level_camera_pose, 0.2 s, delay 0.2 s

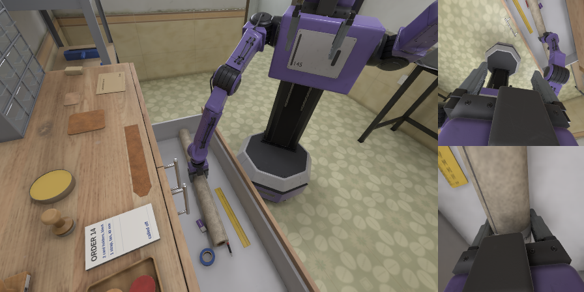R -62 868 594, 0 100 0, -94 0 -34, 71. L 235 170 508, 0 100 0, -93 0 37, 94. Camera 899, 4 72 69, 100 -5 0
R485717399500600500406500466071 L559543377500600500407500537094

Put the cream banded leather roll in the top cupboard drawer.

R484717398500600500406500466061 L559542377500600500407500537094
